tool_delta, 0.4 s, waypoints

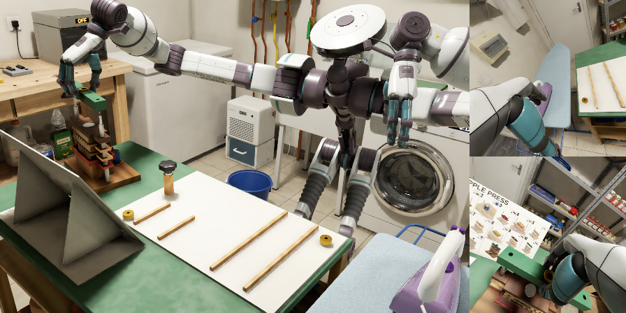R -448 392 1228, 0 100 0, -77 0 -64, 28, tips 21 34 153, 33 82 155, 8 83 154. L 412 398 996, 0 100 0, 18 0 98, 119, tips 21 14 152, 30 -130 154, 6 -130 154. Camera 684, 1 44 90, 100 -3 0

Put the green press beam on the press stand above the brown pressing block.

R500500506499502501485t503524493i499487497m500490496 L500501500
